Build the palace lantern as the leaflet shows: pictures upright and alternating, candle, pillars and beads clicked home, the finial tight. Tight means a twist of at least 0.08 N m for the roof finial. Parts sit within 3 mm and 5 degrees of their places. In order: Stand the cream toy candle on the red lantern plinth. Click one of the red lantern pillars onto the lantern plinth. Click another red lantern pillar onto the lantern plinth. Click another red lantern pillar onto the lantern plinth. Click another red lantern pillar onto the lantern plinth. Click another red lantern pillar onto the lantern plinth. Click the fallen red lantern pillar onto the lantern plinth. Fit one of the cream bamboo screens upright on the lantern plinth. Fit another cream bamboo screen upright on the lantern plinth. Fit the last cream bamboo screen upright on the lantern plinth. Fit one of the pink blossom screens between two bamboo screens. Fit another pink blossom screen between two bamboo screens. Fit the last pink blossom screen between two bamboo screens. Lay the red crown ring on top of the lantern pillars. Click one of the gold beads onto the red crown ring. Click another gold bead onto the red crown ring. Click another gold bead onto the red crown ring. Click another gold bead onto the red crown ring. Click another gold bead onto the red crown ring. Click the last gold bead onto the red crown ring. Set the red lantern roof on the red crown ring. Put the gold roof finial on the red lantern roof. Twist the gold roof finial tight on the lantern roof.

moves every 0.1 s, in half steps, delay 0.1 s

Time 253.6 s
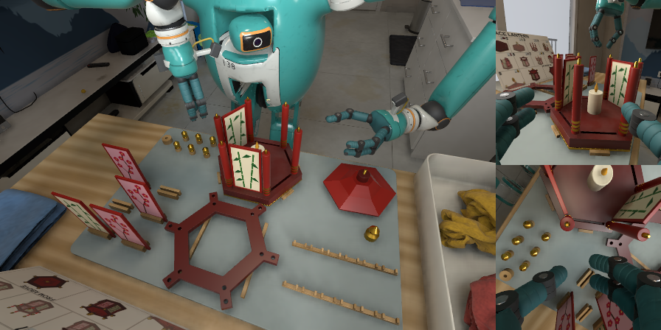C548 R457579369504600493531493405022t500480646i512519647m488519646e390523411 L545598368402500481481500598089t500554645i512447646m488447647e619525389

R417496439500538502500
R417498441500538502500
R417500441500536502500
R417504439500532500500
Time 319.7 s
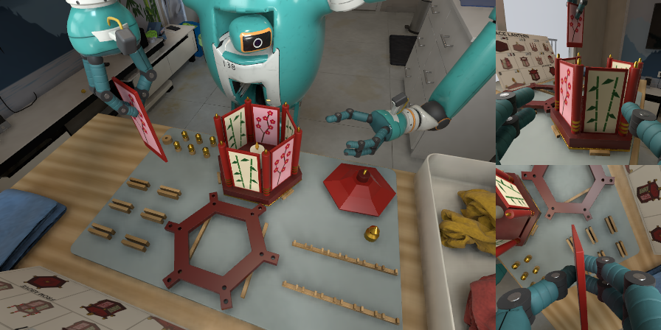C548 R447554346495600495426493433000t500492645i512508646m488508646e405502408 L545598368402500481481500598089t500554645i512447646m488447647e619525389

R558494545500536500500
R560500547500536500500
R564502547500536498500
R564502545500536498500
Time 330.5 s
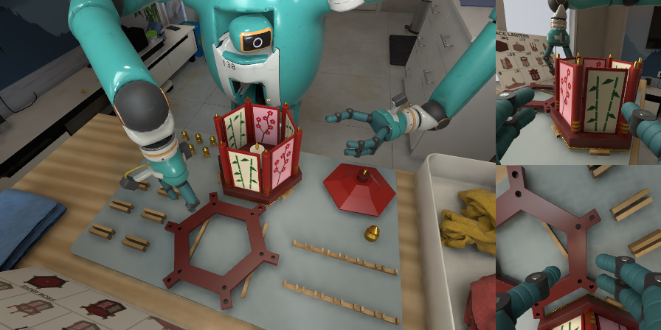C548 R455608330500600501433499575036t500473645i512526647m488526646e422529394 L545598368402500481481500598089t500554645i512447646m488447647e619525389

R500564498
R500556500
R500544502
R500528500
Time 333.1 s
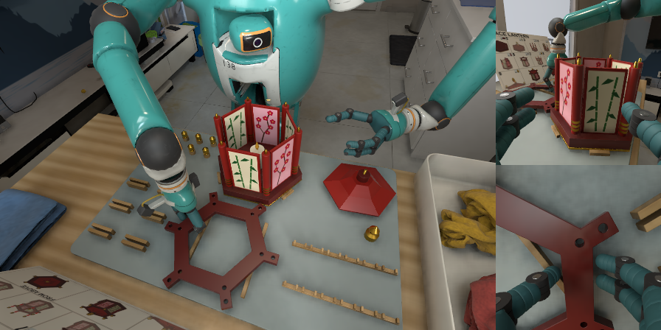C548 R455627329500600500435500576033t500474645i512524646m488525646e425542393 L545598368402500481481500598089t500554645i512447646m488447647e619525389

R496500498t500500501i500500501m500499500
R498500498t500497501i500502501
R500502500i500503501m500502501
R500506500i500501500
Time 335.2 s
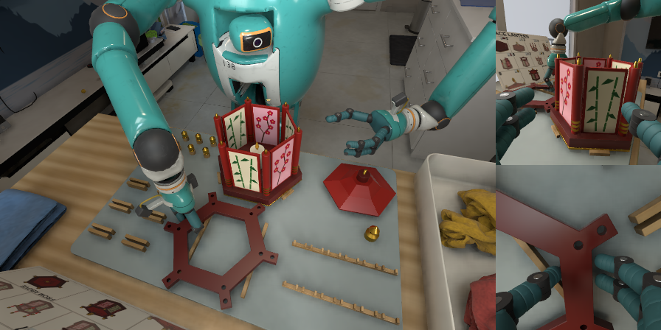C548 R454627329500600500435500576033t500474645i512525647m488525647e425543393 L545598368402500481481500598089t500554645i512447646m488447647e619525389

Rt500502501i500495500m500495500
Rt500504501i500494500m500494500
Rt500499500i500494500m500494500
Rt500502499i500498499m500498499
Rt500512496i500491497m500491497
Rt500523491i500484494m500484494
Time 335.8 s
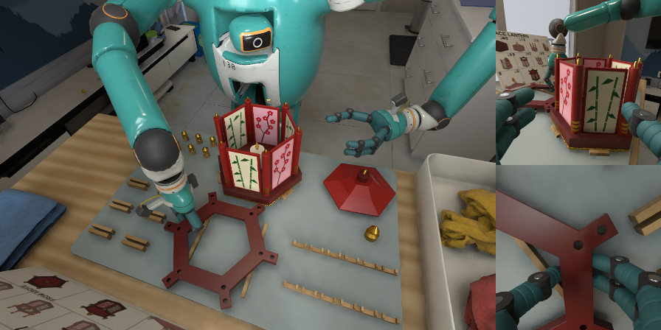C548 R454627329500600500435500576027t500476645i512521647m488521647e425543393 L545598368402500481481500598089t500554645i512447646m488447647e619525389

Rt500529487i500479491m500479491
hold
Ri500478492m500478492
Ri500479492m500479492
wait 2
R500498500
R500494500
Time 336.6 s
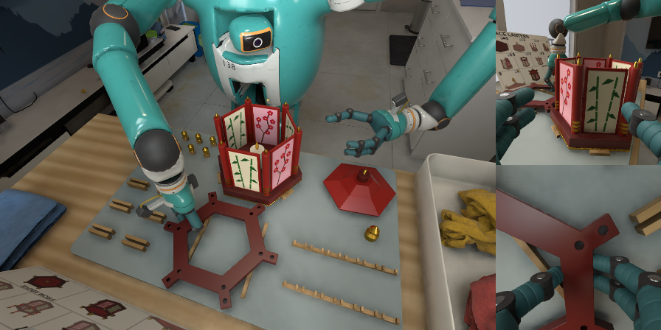C548 R454627329500600500435500576025t500478645i512520646m488520646e425543393 L545598368402500481481500598089t500554645i512447646m488447647e619525389

R500490500
R498486498
R498482496
R500476496
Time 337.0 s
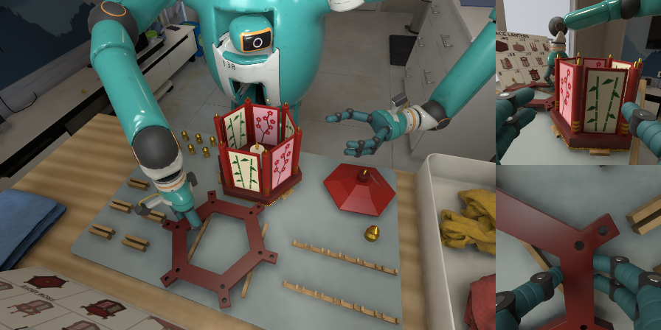C548 R454625329500600500435500576025t500478645i512520646m488520646e424541393 L545598368402500481481500598089t500554645i512447646m488447647e619525389

R500474496
R500474496
R498480496
R498484498
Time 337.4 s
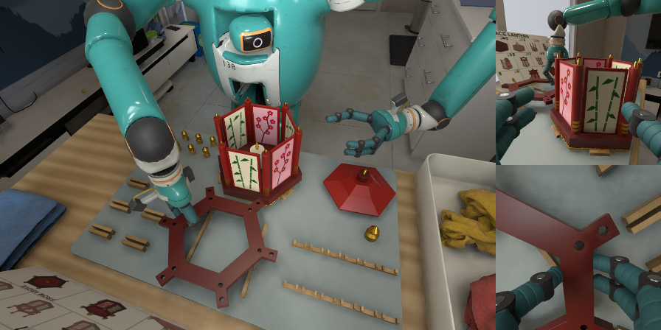C548 R453620328500600500434500576025t500478645i512520646m488520646e424538393 L545598368402500481481500598089t500554645i512447646m488447647e619525389

hold
R500496500
hold
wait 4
R500478498
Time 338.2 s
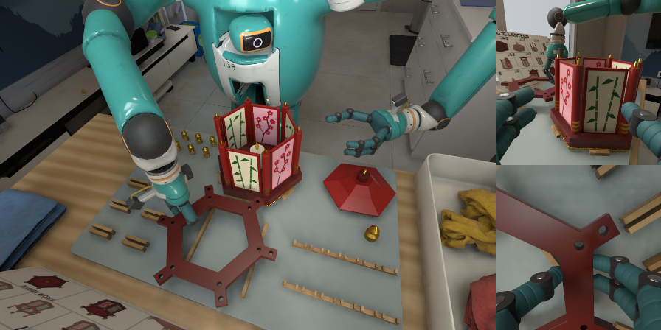C548 R453618328500600500435500576025t500478645i512520646m488520646e424538393 L545598368402500481481500598089t500554645i512447646m488447647e619525389

R500454498
R500426498
R502414502e492446504
R502406500
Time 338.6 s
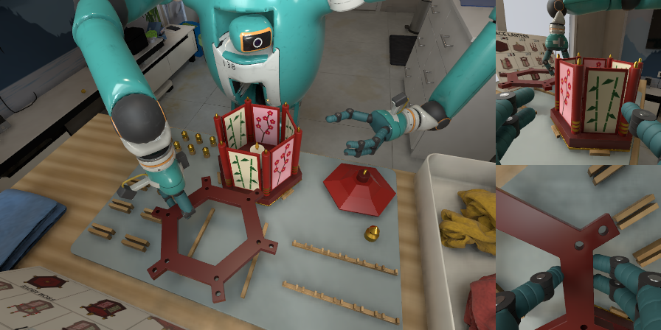C548 R453607328500600500435500576025t500478645i512520646m488520646e423533393 L545598368402500481481500598089t500554645i512447646m488447647e619525389

R502406500
R500406500
R500408502500498498500
R506428512500490498500e498456510
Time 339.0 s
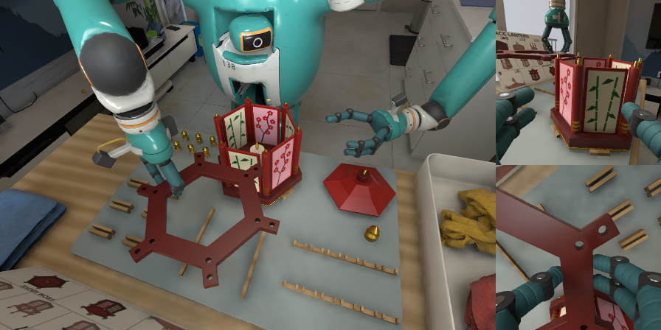C548 R454584328500600500434500575025t500478645i512520646m488520646e422519395 L545598368402500481481500598089t500554645i512447646m488447647e619525389

R514448522500480500500
R522470532500472500500
R524486538500466500500
R526490542500462498500
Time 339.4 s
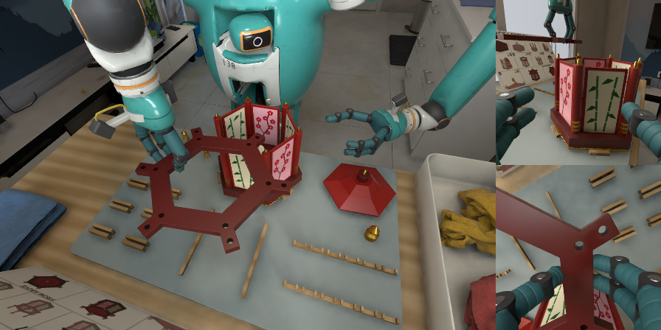C548 R457577333500600500423500564025t500478645i512520646m488520646e420513398 L545598368402500481481500598089t500554645i512447646m488447647e619525388

R528488544500462498500
R528490544500462498500
R526492542502462500500
R528498542502462500500
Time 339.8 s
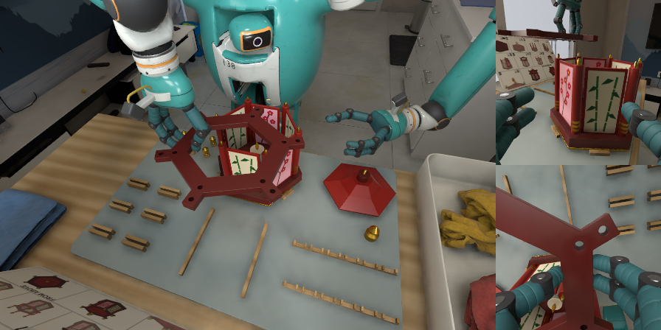C548 R463575343500600500408501539025t500478645i512520646m488520646e415510400 L545598368402500481481500598089t500554645i512447646m488447647e619525389

R528504542500464498500e490490506
R528508544500464498500
R528510544502462498500
R528508542502462498500
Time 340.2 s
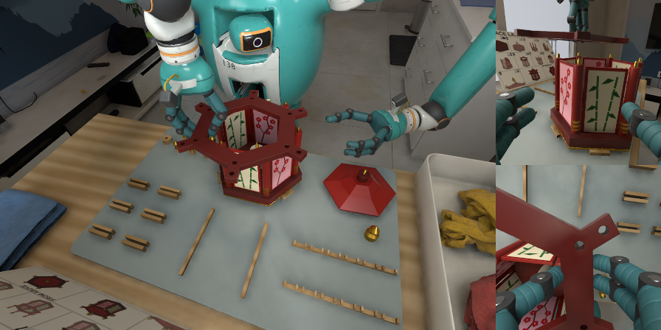C548 R470576353501600500400501509025t500478645i512520646m488520646e413508401 L545598368402500481481500598089t500554645i512447646m488447647e619525389

R528510542500464498500
R524512538500466498500
R520514532502472500500
R512516520502484500500
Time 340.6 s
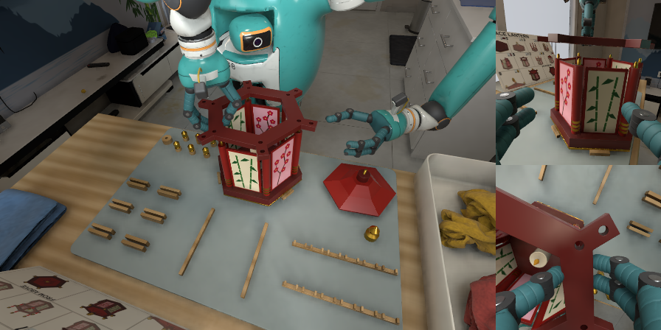C548 R475579360501600500401501486025t500478645i512520646m488520646e412509401 L545598368402500481481500598089t500554645i512447646m488447647e619525389

R504516506
R500512500
R500508500
hold
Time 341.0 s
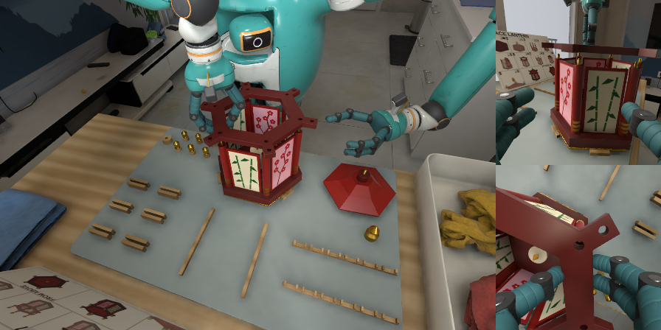C548 R476582362501600501402501482025t500478645i512520646m488520646e413511401 L545598368402500481481500598089t500554645i512447646m488447647e619525389

hold
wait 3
R500502500500498498500
R500506500502498498500
R498508500
